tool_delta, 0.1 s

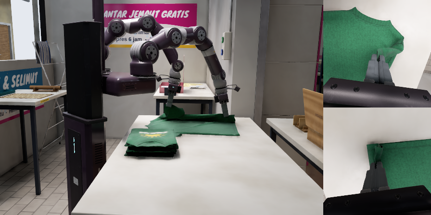R 363 343 1669, 22 98 -2, -7 0 -100, 2. L 45 292 1679, -19 98 2, 6 -1 100, 4. Base. Camera 400, 0 18 98, 100 -1 0

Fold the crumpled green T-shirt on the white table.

R499507502500499500498 L500484511500501499502 B500500500
